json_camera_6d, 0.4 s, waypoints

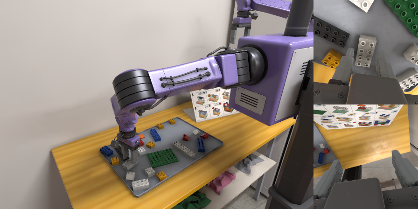R 473 -366 1143, 2 90 43, 88 -22 42, 94. L -119 238 889, 1 90 43, 78 26 -57, 44. Base. Camera 640, -2 -90 -43
{"right": {"position": [0.473, -0.366, 1.143], "rotation": [-0.473, -0.370, 0.800, 0.881, -0.215, 0.421], "gripper": 0.094}, "left": {"position": [-0.119, 0.238, 0.889], "rotation": [0.627, -0.340, 0.701, 0.779, 0.260, -0.571], "gripper": 0.044}, "base": [0.000, 0.000, 0.000]}

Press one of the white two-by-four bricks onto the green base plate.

{"right": {"position": [0.473, -0.366, 1.143], "rotation": [-0.473, -0.369, 0.800, 0.881, -0.215, 0.421], "gripper": 0.094}, "left": {"position": [-0.120, 0.260, 0.898], "rotation": [0.628, -0.341, 0.700, 0.778, 0.261, -0.571], "gripper": 0.044}, "base": [0.000, 0.000, 0.000]}
